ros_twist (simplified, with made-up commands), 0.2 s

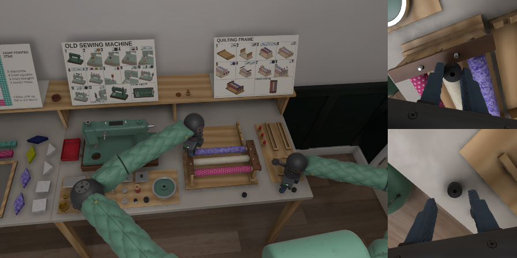R 600 -251 58, 0 0 -100, 85 -52 0, 44. L 768 173 161, 0 -1 -100, 83 -55 0, 24. Base. Camera -58 310 1391, 61 -10 -78, -11 -99 4

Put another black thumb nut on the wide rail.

right_twist: {linear: {x: -0.002, y: -0.012, z: -0.067}, angular: {x: 0.00, y: 0.00, z: 0.00}}
right_gripper: {position: 0.038}
left_twist: {linear: {x: 0.035, y: 0.043, z: -0.016}, angular: {x: 0.00, y: 0.00, z: 0.00}}
left_gripper: {position: 0.015}
cmd_vel: {linear: {x: 0.000, y: 0.000}, angular: {z: 0.00}}
